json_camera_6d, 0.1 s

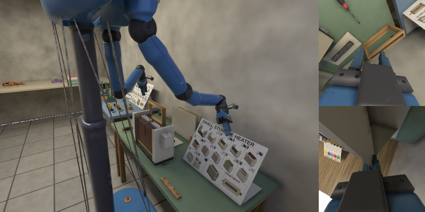R 390 157 946, 4 86 -51, 73 33 60, 7. L -132 -120 1504, 12 82 56, 28 -57 77, 46. Base. Camera 708, 0 -95 -32
{"right": {"position": [0.390, 0.157, 0.946], "rotation": [-0.682, 0.398, 0.613, 0.730, 0.325, 0.601], "gripper": 0.007}, "left": {"position": [-0.132, -0.120, 1.504], "rotation": [-0.954, -0.061, 0.295, 0.276, -0.571, 0.774], "gripper": 0.046}, "base": [0.000, 0.000, 0.000]}

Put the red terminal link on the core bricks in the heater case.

{"right": {"position": [0.407, 0.164, 0.922], "rotation": [-0.683, 0.401, 0.611, 0.729, 0.330, 0.600], "gripper": 0.000}, "left": {"position": [-0.132, -0.120, 1.504], "rotation": [-0.954, -0.061, 0.295, 0.276, -0.570, 0.774], "gripper": 0.046}, "base": [0.000, 0.000, 0.000]}
